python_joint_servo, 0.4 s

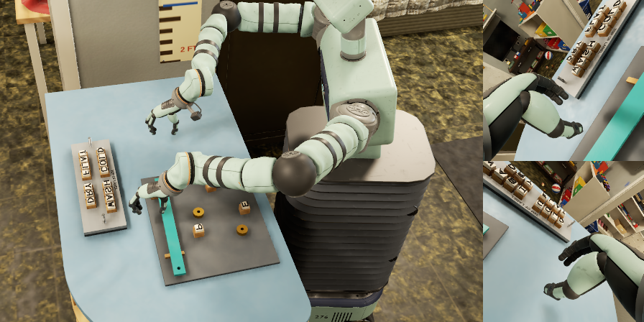R joints 97 29 -79 90 81 -98 118, 568 32 90, 0 0 -100, 100 -4 0, 43, tips 13 11 104, 18 67 105, 4 67 105. L joints 111 81 -117 105 76 -40 73, 582 320 89, 1 0 -100, -100 3 -1, 43, tips 12 -12 105, 18 -67 105, 3 -67 105. Torso joints 186. Base. Camera 462 1307 1308, -7 -69 -72, -100 2 8
right.servo_j([1.686, 0.502, -1.371, 1.571, 1.410, -1.702, 2.058])
right.gripper.move(0.043)
right.move_thumb(0.013, 0.011, 0.104)
right.move_index(0.018, 0.067, 0.105)
right.move_middle(0.004, 0.067, 0.105)
left.servo_j([1.937, 1.415, -2.044, 1.829, 1.323, -0.701, 1.276])
left.gripper.move(0.043)
left.move_thumb(0.012, -0.012, 0.105)
left.move_index(0.018, -0.067, 0.105)
left.move_middle(0.003, -0.067, 0.105)
torso.move(0.186)
base.move(0.000, 0.000, 0.000)

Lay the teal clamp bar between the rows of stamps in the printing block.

right.servo_j([1.685, 0.505, -1.370, 1.574, 1.409, -1.701, 2.059])
left.servo_j([1.938, 1.414, -2.043, 1.831, 1.322, -0.704, 1.279])
left.move_thumb(0.012, -0.011, 0.105)
base.move(0.018, -0.007, 0.196)
